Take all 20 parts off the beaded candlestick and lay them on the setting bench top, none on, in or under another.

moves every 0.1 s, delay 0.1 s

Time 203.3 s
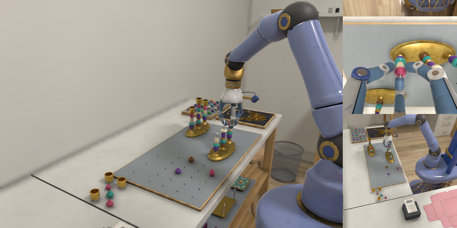C519 R558600509500600500412500453022t500481647i516509647m483509647e582501441

R500500500t500499500i498499499m502499499
Rt500502498i494497496m506497496
Rt500505497i492496495m508496495
Rm507496496
hold
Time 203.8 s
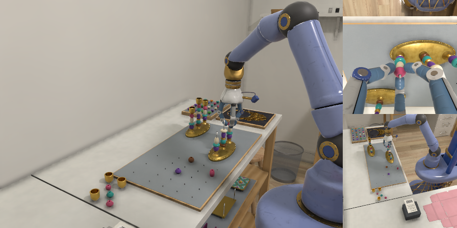C519 R558600509500600500412500453018t500483646i515508646m485508646e582501441

hold
R500496500
R500491500
R500486500
R500482500
R500479499
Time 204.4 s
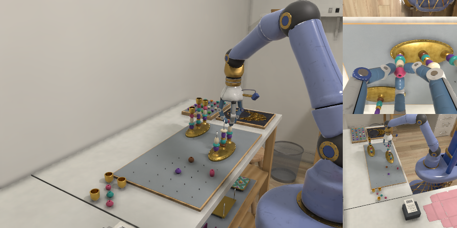C519 R558596509500600500412500453018t500483646i515508646m486508646e583500439

R498479497
R493480494
R486482489500499500500
R479485482
R473488476500498500500
